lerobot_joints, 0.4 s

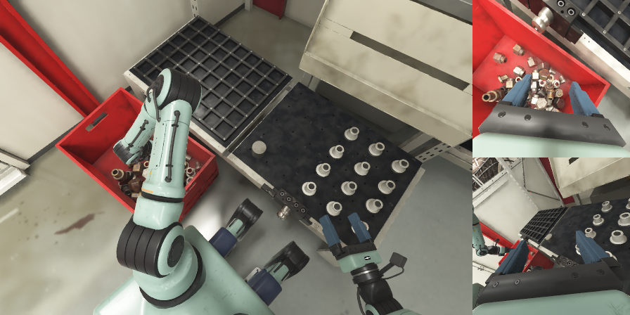R joints 12 25 -13 139 98 71 19, 300 -98 590, 52 82 -22, 72 -56 -40, 94. L joints 26 51 -55 125 131 64 39, 114 536 388, 42 27 -87, 54 -84 0, 75. Torso joints 24. Camera 43 39 1273, 26 26 -93, 70 -71 0
{"right_j1.pos": 11.5, "right_j2.pos": 25.1, "right_j3.pos": -13.1, "right_j4.pos": 138.6, "right_j5.pos": 97.7, "right_j6.pos": 70.7, "right_j7.pos": 19.1, "right_grip.pos": 100, "left_j1.pos": 25.5, "left_j2.pos": 51.4, "left_j3.pos": -55.1, "left_j4.pos": 124.8, "left_j5.pos": 131.5, "left_j6.pos": 63.6, "left_j7.pos": 38.5, "left_grip.pos": 80, "t1.pos": 23.9}

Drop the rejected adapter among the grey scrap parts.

{"done": true}
